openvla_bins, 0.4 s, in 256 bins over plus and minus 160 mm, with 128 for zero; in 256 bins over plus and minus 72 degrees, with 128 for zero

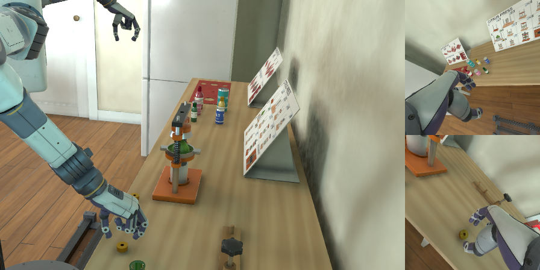R -192 234 936, -7 92 38, 99 0 17, 48, tips 15 15 124, 24 79 126, 6 79 125, -10 40 66, -21 39 59. L -309 -392 1573, -6 92 38, -90 11 -42, 52, tips 15 -13 124, 24 -80 125, 7 -80 125, -10 -40 66, -21 -39 60. Base. Camera 636, 7 -92 -38

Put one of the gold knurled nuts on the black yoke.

124 154 137 128 128 128 128 128 128 128 128 128 128 128 128 128 128 128 128 128 128 128 128 128 128 128 128 128 140 128 128 128 128 128 128 128 128 128 128 128 128 128 128 128 128 128 128
